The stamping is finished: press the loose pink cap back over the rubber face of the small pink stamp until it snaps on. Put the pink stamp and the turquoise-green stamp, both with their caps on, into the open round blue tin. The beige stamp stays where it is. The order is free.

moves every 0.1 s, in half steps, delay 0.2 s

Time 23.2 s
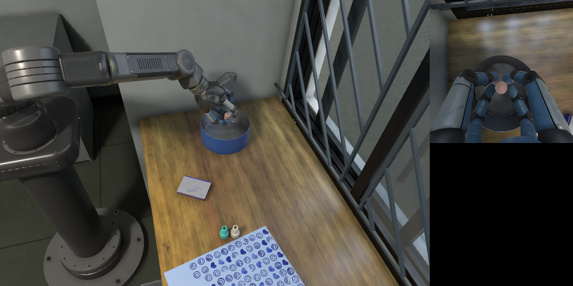C547 R513675443560580508454542422023t500482645i515500643m503521646r478496646e415591379

R497562500
R497548500
R497536500
hold
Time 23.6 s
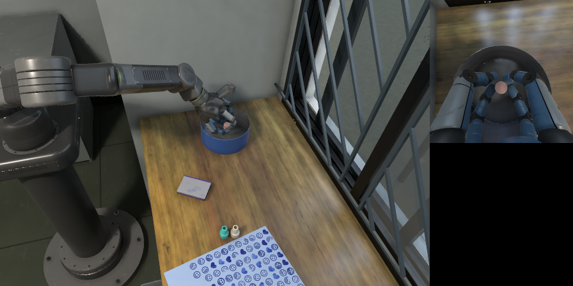C547 R513685443560580508454542422023t500482645i515500643m503521646r478496646e418595379

R500510500
R500504500t500497501i504500502m497498499r502503499
Rt500491501i512500502m497506500r495503500
Rt500487502i516500503m497511501r490503501
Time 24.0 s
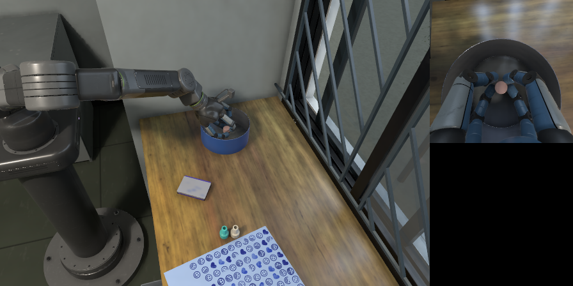C547 R513687443560580508454542422024t500481645i515500643m503521646r478496646e418597378

Rt500489501i514500502m497511501r489504501
Rm498508501
Rt500498500m499503500r497501500
hold
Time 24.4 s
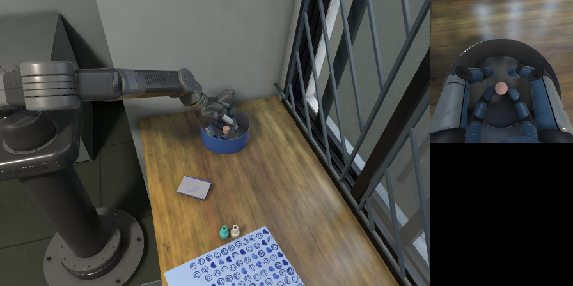C547 R513688443560580508454542422048t500468646i531500646m500532647r468500647e419597378

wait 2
R500480500
R500456500
R500430500
R501416499
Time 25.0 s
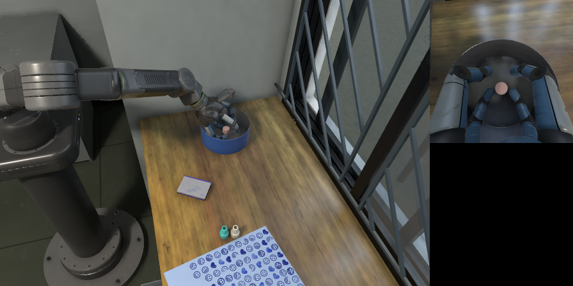C547 R513686443560580508454543422049t500467646i532500647m500533646r467500646e418596378

R500406497
R501404487i499500500m500499500r501500500
R499418460501502499500
R498436424500502497500t500501500
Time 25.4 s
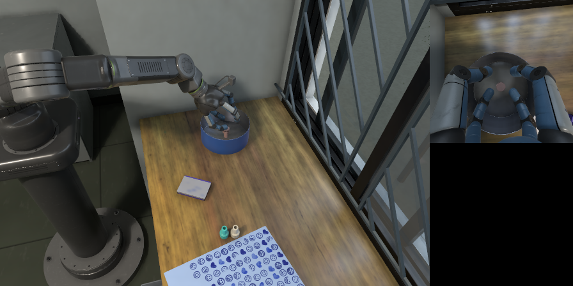C547 R513671442560580508454543422049t500467646i532500647m500533646r467500646e413589378

R495462383501502496500t500503499i495500499m500496499r504500499e432482447
R495480353500502494500t500502500i499500500m500499500r501500500
R493494335501504493500t500502499i496500499m500496499r504500499
R494500328501504493500t500501501i500500501m500500501r500500501
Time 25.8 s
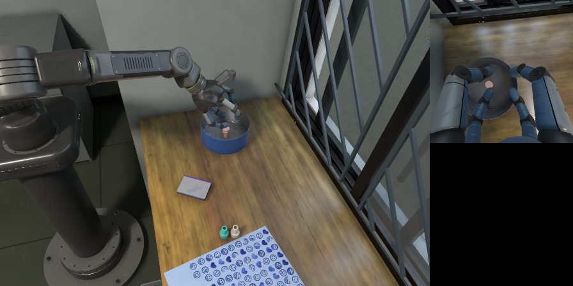C547 R512663430561579508454543423045t500469646i530500646m500530646r470500646e406586373

R493502326501504493500t500502499i496500499m500497499r503500499
R494502325501504493500t500500501i501500501m500500501r500500501
R493502323500504492500t500501500i501500500
R493502323500504492500i501500501m500500501r500500501
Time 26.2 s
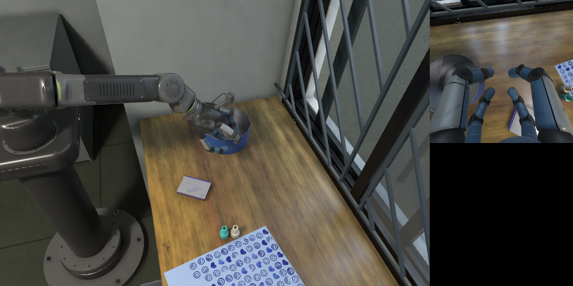C547 R511663400565576507454546424041t500471646i527500646m500528646r472500646e391589360

R493502323500504492500t500503499i495500498m500495498r505500498
R493504326501504493500t500501500i499500500m500498500r502500500
R493514335501504493500t500502499i496500498m500495498r505500498
R494526352501504493500t500500501i501500501m500501501r499500501
